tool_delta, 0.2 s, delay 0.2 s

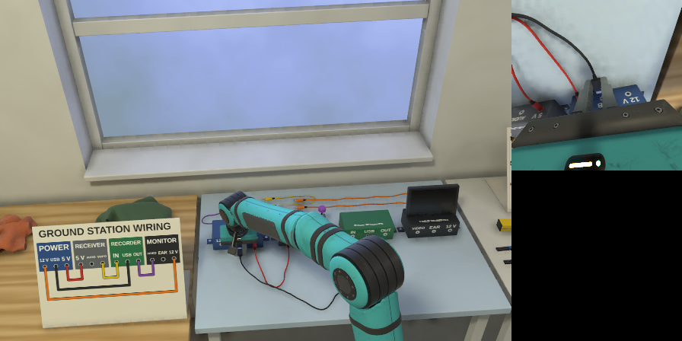R -92 1202 1196, -1 98 20, -100 0 -6, 16. Camera 1253, -2 59 81, 100 3 0

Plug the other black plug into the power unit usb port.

R482502517500500501484
